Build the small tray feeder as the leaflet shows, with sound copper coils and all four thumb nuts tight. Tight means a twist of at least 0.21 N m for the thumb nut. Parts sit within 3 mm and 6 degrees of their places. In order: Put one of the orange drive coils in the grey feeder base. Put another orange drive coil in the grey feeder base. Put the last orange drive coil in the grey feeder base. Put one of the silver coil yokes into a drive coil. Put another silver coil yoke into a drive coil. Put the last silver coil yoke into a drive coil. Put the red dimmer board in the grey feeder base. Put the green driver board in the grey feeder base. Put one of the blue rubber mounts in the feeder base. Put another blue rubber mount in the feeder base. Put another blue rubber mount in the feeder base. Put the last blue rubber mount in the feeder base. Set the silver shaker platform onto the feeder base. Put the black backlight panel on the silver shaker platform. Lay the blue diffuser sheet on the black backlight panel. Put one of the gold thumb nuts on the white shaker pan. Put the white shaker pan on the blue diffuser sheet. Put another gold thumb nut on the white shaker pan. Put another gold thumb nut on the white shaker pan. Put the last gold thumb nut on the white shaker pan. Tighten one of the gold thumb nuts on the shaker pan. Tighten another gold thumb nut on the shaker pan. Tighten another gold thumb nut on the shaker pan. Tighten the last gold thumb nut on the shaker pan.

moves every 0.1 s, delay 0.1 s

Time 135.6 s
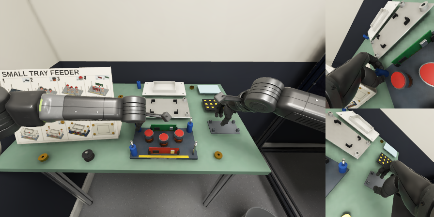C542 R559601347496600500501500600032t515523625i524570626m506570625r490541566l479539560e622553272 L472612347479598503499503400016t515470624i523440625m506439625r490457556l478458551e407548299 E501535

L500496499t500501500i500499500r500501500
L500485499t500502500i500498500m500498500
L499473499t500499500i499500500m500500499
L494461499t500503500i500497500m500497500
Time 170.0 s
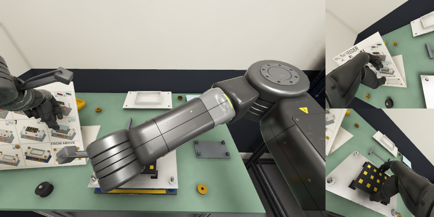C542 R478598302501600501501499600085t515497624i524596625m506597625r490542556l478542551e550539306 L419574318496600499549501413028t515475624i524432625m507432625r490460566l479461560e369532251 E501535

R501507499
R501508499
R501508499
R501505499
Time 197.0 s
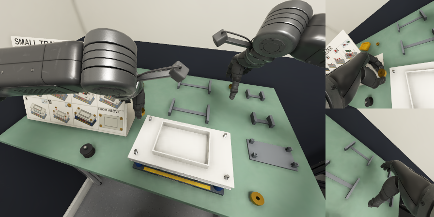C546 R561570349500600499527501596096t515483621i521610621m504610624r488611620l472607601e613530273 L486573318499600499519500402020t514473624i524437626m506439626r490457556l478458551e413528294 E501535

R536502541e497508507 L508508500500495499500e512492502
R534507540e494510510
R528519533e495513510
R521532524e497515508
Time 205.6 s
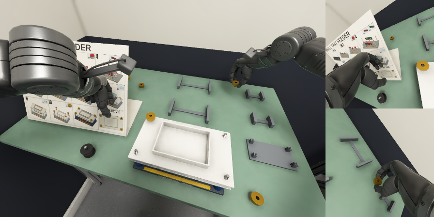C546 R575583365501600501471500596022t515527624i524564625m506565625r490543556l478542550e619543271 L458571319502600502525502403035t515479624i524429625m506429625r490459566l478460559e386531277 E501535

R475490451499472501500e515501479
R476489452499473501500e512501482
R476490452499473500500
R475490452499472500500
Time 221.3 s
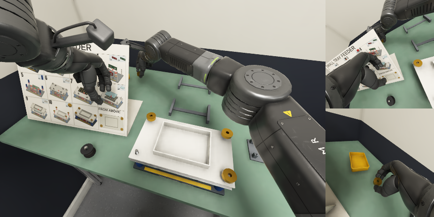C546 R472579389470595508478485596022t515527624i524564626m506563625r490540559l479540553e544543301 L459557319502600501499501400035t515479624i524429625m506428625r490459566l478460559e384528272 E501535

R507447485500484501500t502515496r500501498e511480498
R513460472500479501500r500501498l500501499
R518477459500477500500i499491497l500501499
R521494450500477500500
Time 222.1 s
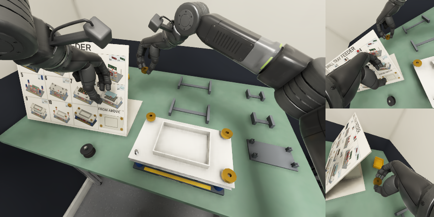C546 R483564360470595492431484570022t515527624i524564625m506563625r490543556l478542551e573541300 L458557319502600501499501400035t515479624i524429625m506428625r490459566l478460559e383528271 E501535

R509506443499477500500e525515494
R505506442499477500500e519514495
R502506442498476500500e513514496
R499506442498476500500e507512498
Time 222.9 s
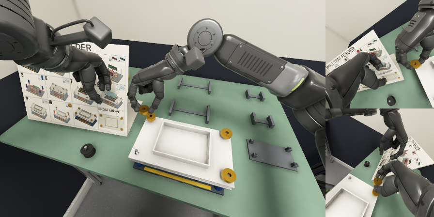C546 R485569310483595474402485509022t515527624i524564625m506563625r490543556l478542551e586551297 L458557319502600501499501400035t515479624i524429625m506428625r490459566l478460559e383528272 E501535

R491506446499478499500e487509505
R493510456499482500500e489510504
R495515470499486500500
R498513484499492500500
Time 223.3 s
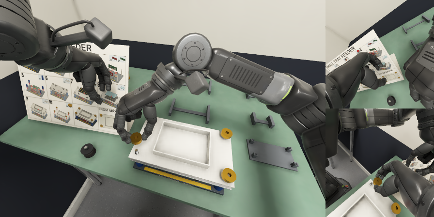C546 R482573292491595471403485483022t515527624i524564625m506563625r490543556l478542551e582555299 L459557319502600501499501400035t515479624i524429625m506428625r490459566l478460559e383528272 E501535

R500507493500496500500
hold
hold
hold
hold
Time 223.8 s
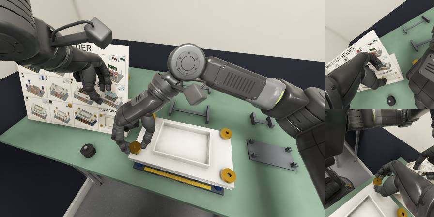C546 R482575291492595470403485479022t515527624i524564625m506563625r490543556l478542551e581556299 L459557319502600501499501400035t515479624i524429625m506428625r490459566l478460559e383528272 E501535

hold
R501499500 L502498499
hold
L502499499
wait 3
R501500499
R501501499
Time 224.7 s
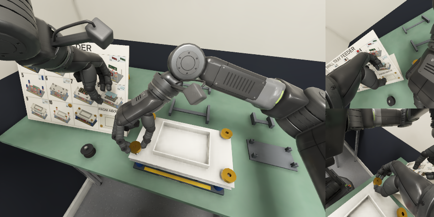C546 R482575291492595470403485480022t515527624i524564625m506563625r490543556l478542551e581557299 L459557319502600501500501400035t515479624i524429625m506428625r490459566l478460559e384528272 E501535

R501503499
R501504499
R501506499
R501507499
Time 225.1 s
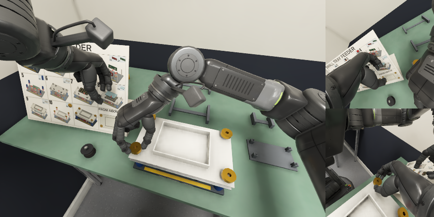C546 R482577291492595470403485480022t515527624i524564625m506563625r490543556l478542551e581558299 L459557319502600501499501400035t515479624i524429625m506428625r490459566l478460559e384528272 E501535

R501505499
hold
hold
hold
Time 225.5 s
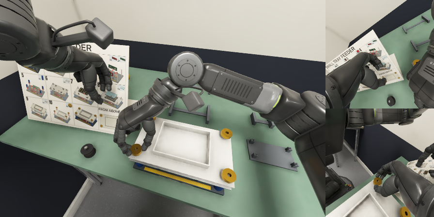C546 R482579291492595470403485480022t515527624i524564625m506563625r490543556l478542551e581559298 L459557319502600501499501400035t515479624i524429625m506428625r490459566l478460559e384528272 E501535

Rt501507498i499496499m500498499
R501498499t501500500i500499500m500499500
R501497499t500499500i500501500m500501500
R502495499501501500500t500499500i500502500m500502500
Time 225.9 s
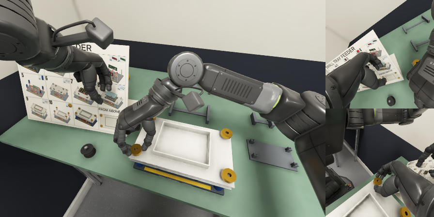C546 R482579291492595470403485480024t515526624i524565626m506564625r490543556l478542551e581559299 L459557319502600501500501400035t515479624i524429625m506428625r490459566l478460559e384528272 E501535

R503487500t500498500i500502500m500502500
R507478503502502500500t500497500i500503500m500503500
R518475510505505499500t500496500i500506500m500507500r500498504l500499503
R530479518507507498500t500498500m500506500r500499503e525481491
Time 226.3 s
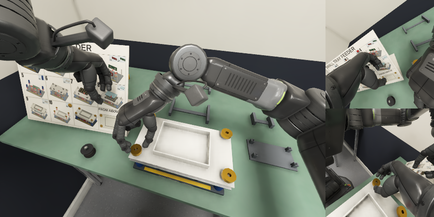C546 R483574292492596472403486481028t515524624i524567626m506566625r490543556l478542551e582556298 L459557319502600501499501400035t515479624i524429625m506428625r490459566l478460559e384528272 E501535

R538483523508508497500r500498507l501498506
R541486525508508496500r500500504l500499503
R541487526508509496500r500500504l500500503 L501498499
R540490526508509496500r500500502l500500502
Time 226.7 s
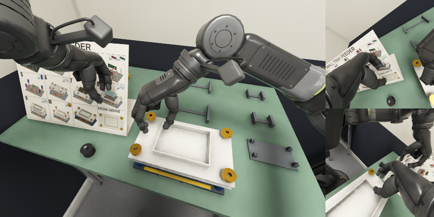C546 R499566303493599485401492492035t514522624i524572626m506572625r490541562l478540556e596548292 L459557319502600501499501400035t515479624i524429625m506428625r490459566l478460559e384528272 E501535

R540493526509509496500e525492483
R538498524508508495500r500500502e522494484
R528511517507507496500r500500502l500500501e517501487
R515521509505505497500r500499501e511507492
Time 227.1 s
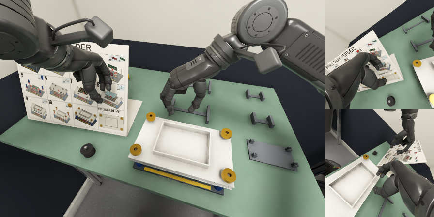C546 R515565314498600496400498504035t514522624i524572626m506572625r490541565l478540558e605547286 L459557319502600502499502400035t515479624i524429625m506428625r490459566l478460559e383528272 E501535

R506517503503503498500r500499501
hold
Rl501499501
hold
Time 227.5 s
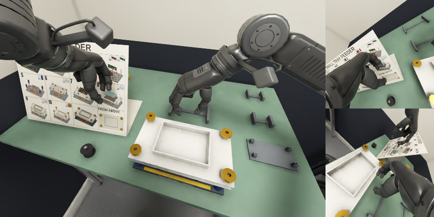C546 R517571316500600500400500508035t514522624i524572626m506572625r490540566l478540559e607548284 L459557319502600501500501400035t515479624i524429625m506428625r490459566l478460559e383528272 E501535

hold
hold
B499500499
B491501490
B477504473
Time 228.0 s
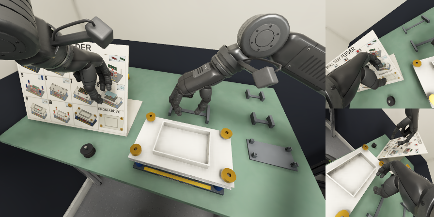C546 R517571316500600500400500508035t514522624i524572626m506572625r490540566l479539560e607548282 L459557319502600501500501400035t515479624i524429625m506428625r490459566l478460559e384528272 E501535

B461507456
B451509445
B447510440
R500500500 B450510442
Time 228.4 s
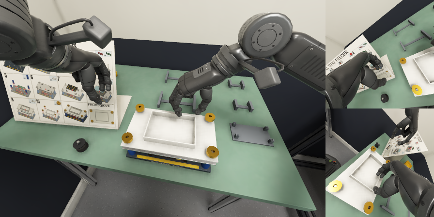C546 R517570314500600500400500508035t514522624i524572626m506572625r490540566l479539560e607548283 L459556318502600501499501400035t515479624i524429625m506428625r490459566l478460559e383528271 E501535

B459508452
B474505470
B489502487
hold
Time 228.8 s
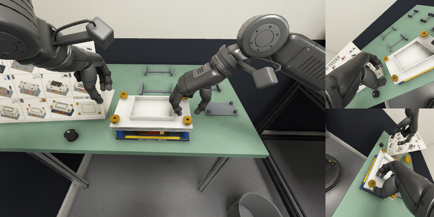C546 R517570316500600501400500508035t514522624i524572626m506572625r490540566l479539560e607549286 L459557320502600502500502400035t515479624i524429625m506428625r490459566l478460559e384529274 E501535

hold
hold
hold
hold
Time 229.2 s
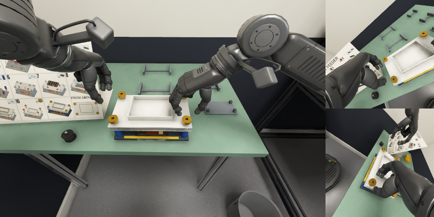C546 R517571316500600500400500508035t514522624i524572626m506572625r490540566l479539560e607548284 L459557319502600501500501400035t515479624i524429625m506428625r490459566l478460559e384528271 E501535

hold
hold
hold
hold
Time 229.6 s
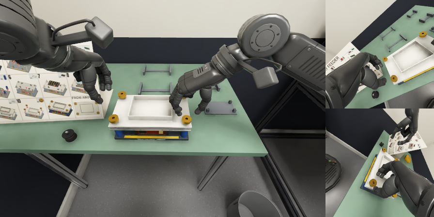C546 R517571316500600500400500508035t514522624i524572626m506572625r490540566l479539560e607548284 L459557319502600501500501400035t515479624i524429625m506428625r490459566l478460559e383528272 E501535

R500500499i499499500 L500500500500498500500t500499500i500499500
R501508498 L501504509500488500500i500500501
R501516498 L503510520500477500500
R501514499 L504514527500471501500i500501500
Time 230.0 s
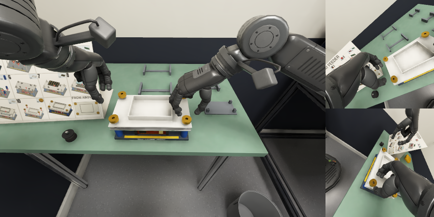C546 R517573316500600500400500508035t514522624i523571626m506572625r490540566l479539560e608550284 L459558322502600502511501401035t515478624i524428626m506428625r490459566l478460559e388527276 E501535

L504515529499468501500e531492525
L503515528499468501500e535483520
L503514527500468501500e537476515
L502516527500467501500e539479515
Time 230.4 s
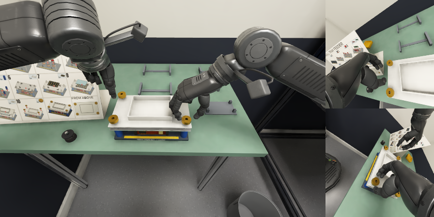C546 R517575315500600500400500508035t514522624i523571626m506572625r490540566l479539560e608551284 L460565333501600500553500415034t515478624i524429625m506428625r490459566l478460559e401521284 E501535

L503516526500468501500e542481514
L502520520500471500500e537489513
L501521515500476500500e529500513
L500513507501486500500e516503508
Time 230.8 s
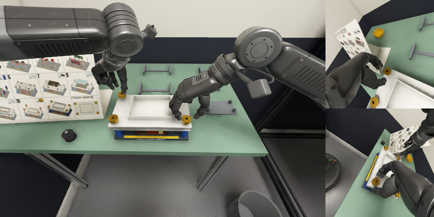C546 R517576315500600500400500508035t514522624i523571626m506572625r490540566l479539560e607551284 L461572343500600500581500442034t515478624i524429625m506428625r490459566l478460559e413516289 E501535

Le505504504
L499499499501499500500
L499498499500500500500
hold
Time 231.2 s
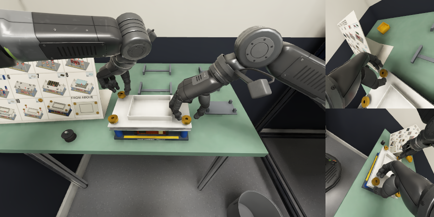C546 R517575315500600500400500508035t514522624i523571626m506572625r490540566l479539560e608551284 L461575345500600501588500453034t515478624i524429625m506428625r490459566l478460559e417517291 E501535

hold
L500499499
hold
R499499498
L499499499
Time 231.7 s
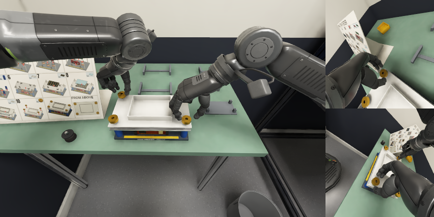C546 R517576315500600500400500508035t514522624i523571626m506572625r490540566l479539560e608551284 L461576345500600500588500453034t515478624i524429625m506428625r490459566l478460559e417517291 E501535

R499499499
L499499499
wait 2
R500503499 L499503499
R500507499500499499500t501502500i500496500m500497500 L499507499t500497500i500502500m500503500
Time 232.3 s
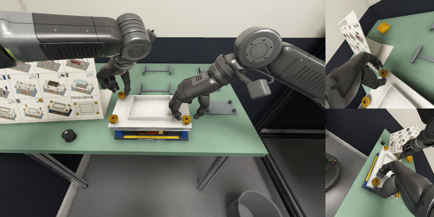C546 R517576315500600500400500508035t514522624i523571626m506572625r490540566l479539560e607551284 L461576345500600500588500453034t515478624i524429625m506428625r490459566l478460559e417517291 E501535

R500508499t501505500i500494500m500495500 L499508499t500495500i500504500m500505500
R499506499500500500500i500494500m500495500 L500506499t500495500i500504500
R499503499t500504500i500494500m500495500 L500503499t500495500i500505500m500505500
Rt500504501i500499500m500495500 Lt500498500i500505500m500505500
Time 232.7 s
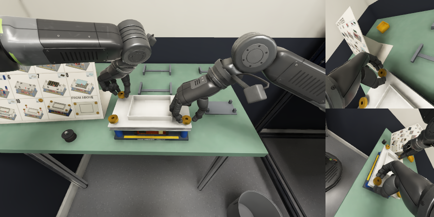C546 R517579315500600500400500507026t515526624i523566626m506567626r490540566l479539560e608553284 L461579345500600500588500453026t515474624i524433625m506433625r490459566l478460559e417519292 E501535

Rt500499500i500498499m500499499 Lt500499500i499500500m501500500
Rt500504499i500496499m500498499r500500499l500500499 Lt500495498i499501499m500501499r500500499
Rt500509497i499494498m500496498r500500497l500500497 Lt501490497i499503499m500503498r500500497l500500498
Rt500508498m500497499l501500497 Lt501488497i500505499m500505498l501500497
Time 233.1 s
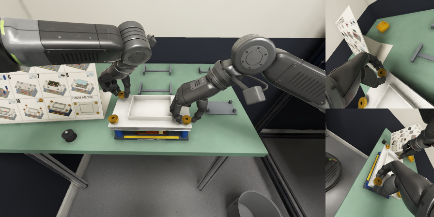C546 R517579315500600500400500507023t515527624i524565626m506566625r490540565l479539558e608553284 L461579345500600500588500453024t515472624i523433625m506434625r490459565l478460559e417519292 E501535

Ri499494499m500496499r500500497 Lr500500497
R500499499500511500500t500507499m500495499r500500497l501501497 L499499499500510500500i499505499r500500497l501499498
R500499499500530500500 L499499499500530500500l501500498e476498489
R500499499500544499500t501509498i499494498r500500497 L499499499500545500500r500500497l500500498
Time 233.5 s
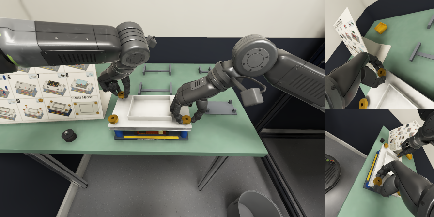C546 R517579315500600500403500526022t515527624i524564626m507565626r491540561l479540555e609551282 L461579345500600500578500437023t516472624i523434625m506434625r490459561l479460556e412519290 E501535

R500500499500550499500t501510497i499493498m499494498r499500497l500500498 L499499499500550500500l500500498
R500500499500551500500t502510497l500500498 L499500499500551499500t499490497r500499497l500500498e458511479
R500499499501553500500r500501497l500500498 L499499499500553499500
R500499499501555500500r500501498l500501498 L499499499500554500500r500499498l500499498
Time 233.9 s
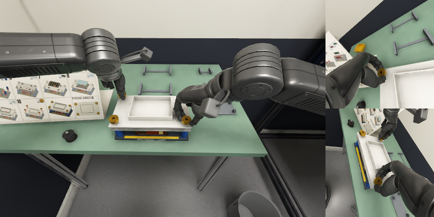C546 R517580316500600499436501577022t515528624i524564626m506565626r490540559l479540553e610546282 L461580345500600499526499404023t517471624i523434625m506434625r490459559l479460553e400522284 E501535

R500499499500553500500 L499499499500552500500
R500499499500549500500 L499499499501548499500r499499498e477520486
R500499498500545499500r500501499l500501499e459475519 L499499499500546499500
R499499498500545499500e458463513 L500499499500545499500t498491498i500506498l500499499
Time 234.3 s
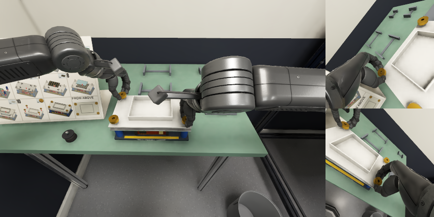C546 R517579315500600500512500599022t515528624i524564626m506565625r490541557l478541551e593537292 L461579345499600500449499414022t517471624i523433626m506434625r490458556l478459552e386531276 E501535

R499499498500545499500e458453505 L500499499500544499500e498530508
R500499498500547500500r499502499e456449498 L500499499500547499500e505541516
R500500498499549500500e453450493 L499499499500550500500e515540523
R500499498499553500500t501506499i499496499m500497499r500501500e449451488 L499499499500554500500t499495499i499503499m500503499
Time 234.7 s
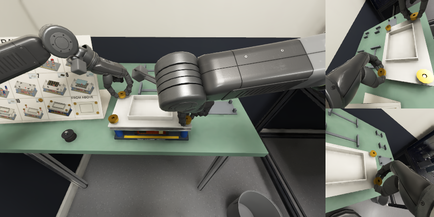C546 R517579315500600500571500570022t515528624i524564626m506565625r490543556l478542550e576516291 L461579345500600500406500465022t516471624i524433625m506434625r490458556l478458551e388544281 E501535

R500499499500556500500t500501500i500499500m500499500r501499500e449460486 L500499499500556500500t500501500i500501500m500501500
R500499499500537500500t500499500i500501500m500501500 L500499499499537500500t500502500i499500500m500500499
R500499499500493500500t500499500i500502500m500502500r500499500e499491494 L500499499499494500500t500503500i500499500m500499500
R500499498499459501500t500498500i500502500m500502500 L500499498500459501500t500503500i500498500
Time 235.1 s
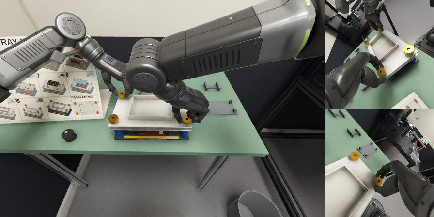C546 R517579315501600500594499535025t515526624i524565626m506567626r491542556l478542550e564505286 L461579345500600499400500507026t516472624i524431625m506432625r490458556l478458551e395547287 E501535

R500498497500448501500t500497500i500503500m500503500 L500498497501447500500t500503500m500498500
R501499498500448501500t500496500i500503500m500503500 L501498498501448500500
R501499499500450500500t500499500 L502499500500450499500i500500499
R502500500500453500500 L502499500500452499500e493483490
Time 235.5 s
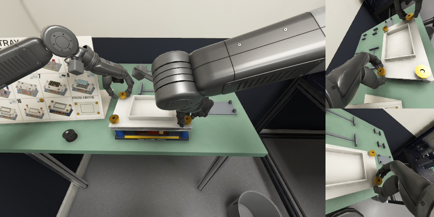C546 R517580315501600499546500589031t515523624i524569626m506570626r490542556l478542550e580507284 L460580345500600500421499438031t516475624i525430625m506430625r490458556l478458551e385544279 E501535

R501499499500453501500i500502500r500499502l501498502 L502499499500452500500
R502499499500452501500t500499500r500499506l500498505 L502498498501452500500
R502499499500452501500t500499500r500499505l500499504e546524485 L503498498501452500500t500501500i499500501r500502503l500502503e515494514
R502499499500452501500l500499506 L502498499500451500500r500502506l500501503
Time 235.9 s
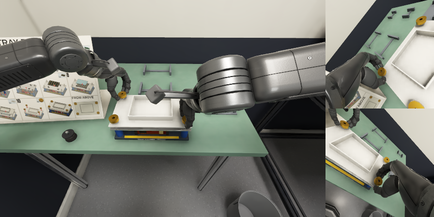C546 R517579315501600499480501598032t515523624i524571626m506570626r490541561l478540554e599515279 L461579345500600500478500403031t516475624i524430625m506430625r490458556l478458552e387538280 E501535

R501499500500452501500r499501504 L501499500500451500500r500500505l500501503
R501499500500454501500l501499504 L501499499500453501500t499501500r500500503l501501505e532483521
R501499500500455501500 L501499499500455501500r500500502
R501498500500457501500t500503500i500494499m500496499r500499503e511529503 L501498499499456501500t499498500i500504500m500503500r500501505l501501505e537487520
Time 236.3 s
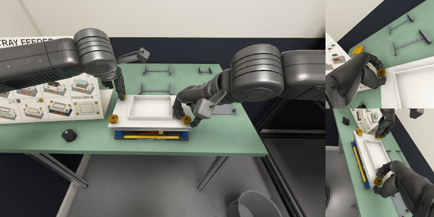C546 R517579315501600500429501570033t515523624i524571626m506570626r490541564l479539559e609523275 L461579345501600501536500407031t515476624i524430625m506430625r490459562l478460556e396535286 E501535

R500499500500456501500t500504500i500493499m500494499e504543513 L501500498499455500500t500496500i500505500m500504500e540482516
R500499500499454500500i499493500e495551521 L501500498499454500500i500505500m500504500e544471513
R500500499499464501500t500504500m500495500e491540518 L501499499500465501500t500497500i500505500m500505500e536475506
R500499499500482501500t500502500i499499500m501500500r500500499 L500498499500483501500t500501500i500501499m500502500
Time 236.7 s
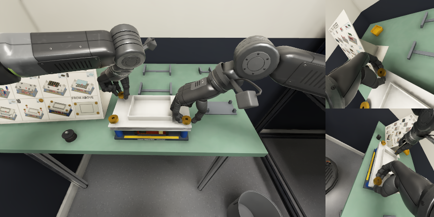C546 R517579315500600499401500511024t515526624i524566626m506565625r490540566l479539559e609543281 L461580345500600500586500450025t514474624i524435626m506434625r490460566l479461560e414524293 E501535

Rt500506499i499496498m500499499r500500498l500501498 Lt502496499i500502499r500500499l500500499
Rt500509497i499493497m500497498r500500497l501500497 Lt502491498i499503499m500502499r500500497l500500497
Rr500500497l501500497 Lt502488497i499505499m500504498l501500497
R500499499500504500500t501510498i500492498m500495499r500500497l501500497 L500498499500504500500r500500497e500495498
